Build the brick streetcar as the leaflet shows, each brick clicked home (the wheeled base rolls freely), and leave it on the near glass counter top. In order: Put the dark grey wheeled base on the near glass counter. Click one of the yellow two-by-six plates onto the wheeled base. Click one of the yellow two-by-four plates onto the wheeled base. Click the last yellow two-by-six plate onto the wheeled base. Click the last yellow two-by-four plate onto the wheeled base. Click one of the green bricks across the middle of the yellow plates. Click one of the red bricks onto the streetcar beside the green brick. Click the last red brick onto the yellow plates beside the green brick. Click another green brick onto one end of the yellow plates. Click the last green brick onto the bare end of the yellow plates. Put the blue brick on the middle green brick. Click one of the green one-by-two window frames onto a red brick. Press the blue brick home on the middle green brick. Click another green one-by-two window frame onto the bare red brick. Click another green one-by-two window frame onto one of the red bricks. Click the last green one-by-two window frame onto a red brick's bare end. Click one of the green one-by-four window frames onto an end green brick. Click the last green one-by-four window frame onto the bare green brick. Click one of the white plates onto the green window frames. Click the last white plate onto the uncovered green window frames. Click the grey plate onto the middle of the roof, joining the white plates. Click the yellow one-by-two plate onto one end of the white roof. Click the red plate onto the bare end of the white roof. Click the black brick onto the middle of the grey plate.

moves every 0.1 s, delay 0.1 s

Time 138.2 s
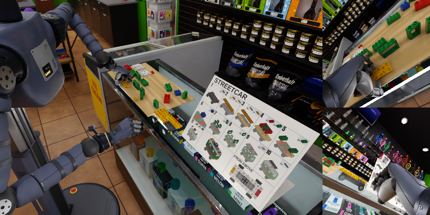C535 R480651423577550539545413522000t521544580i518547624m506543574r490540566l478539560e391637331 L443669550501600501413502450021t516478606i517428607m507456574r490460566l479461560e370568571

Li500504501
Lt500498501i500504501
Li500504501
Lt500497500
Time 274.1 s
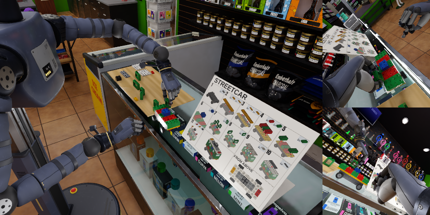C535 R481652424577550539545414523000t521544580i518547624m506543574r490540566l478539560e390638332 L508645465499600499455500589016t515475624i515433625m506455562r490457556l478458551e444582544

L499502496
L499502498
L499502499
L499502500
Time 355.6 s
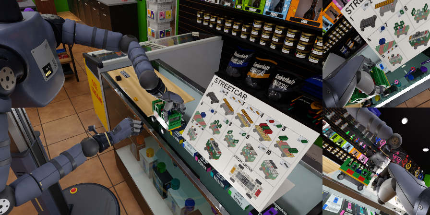C535 R480652424577550539545413522000t521543581i518544623m506543574r490540566l478539560e388638333 L514647438502600496412500452039t514491625i515417626m506455563r490457556l478458551e462591503

Lt502487499
hold
hold
hold
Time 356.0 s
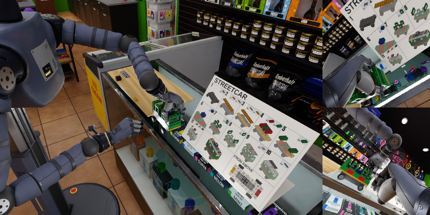C535 R480651424577550539545413522000t521543581i518544623m506543574r490540566l478539560e388638333 L514647438502600496412500452039t514491625i515417626m506455563r490457556l478458551e462591503

hold
hold
L500499500
L500498500
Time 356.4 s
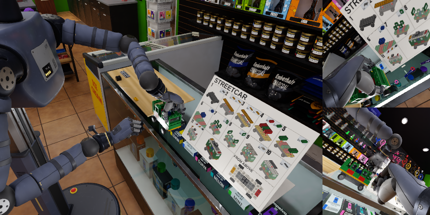C535 R480651424577550539545413522000t521543581i518544623m506543574r490540566l478539560e388638333 L514647438502600496412500452039t515491625i515417626m506455563r490457556l478458551e462591503

L500498499500499500500
hold
hold
L500501500
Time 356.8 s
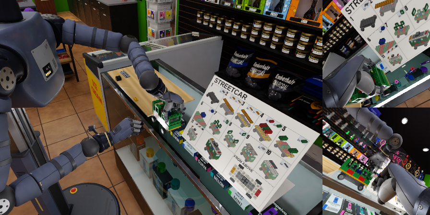C535 R480652424577550539545413522000t521543581i518544623m506543574r490540566l478539560e388638333 L514646438502600497413500452039t515491625i515417626m506455563r490457556l478458551e462591503

L500502500
L500502500
hold
hold
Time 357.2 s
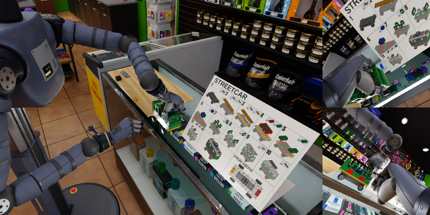C535 R480651424577550539545413522000t521543581i518544623m506543574r490540566l478539560e388638333 L514647438502600496412500452039t515491625i515417626m506455563r490457556l478458551e462591502

R506498514500501500500 Lt501484498i501516498
R513495529500503500500 Lt501474496i502525496r500500501l501500501
R519493539500504500500e514520543 Lt502469495i503530494
R523494541499505500500e518518546 Li503530494
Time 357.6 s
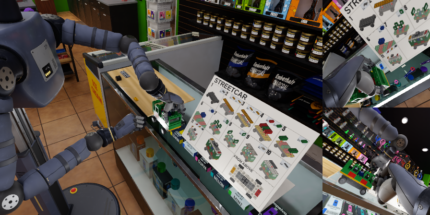C535 R484650431578550537545413521000t521543581i518544623m506543574r490540566l478539560e390642340 L514647437502600497412500452039t514490624i515417626m506455563r490457556l478458551e462591502

R525496537499505500500 Lr500500499
R525498531500504500500 Lt502469494l500500499
R524500522500503500500 L500500499
R521501515500502500500
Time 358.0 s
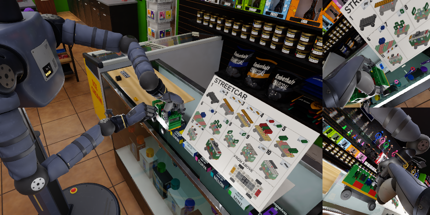C535 R495649446581550531546413518000t521543581i518544623m506543574r490540566l478539560e398648358 L514647438502600496412500452038t514490624i515418625m506455563r490457556l478458551e462591502

R512505508
R503510503
R500511500
R500509499 L500501500
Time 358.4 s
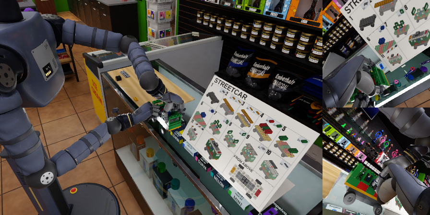C535 R499652449581550530546413518000t521543581i518544623m506543574r490540566l478539560e402648364 L514647437502600496413500452038t514490624i515417625m506455563r490458556l478458551e462591502

R500509499i499502501 L500502500
R500509500 L500503500
Ri499503501 L500504500
L500506500
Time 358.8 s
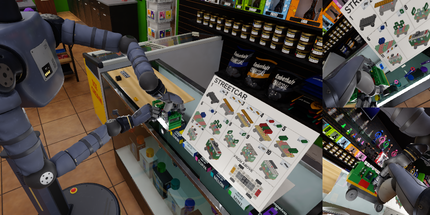C535 R499653449582549531546413518000t521544580i517549625m506543574r490540566l478539560e402648364 L514647437502600497413500452038t514489624i515417625m506455563r490458556l478458551e462591502

L500508501
Ri500498499 L500509501
L500510501
Ri501497499 L500511501
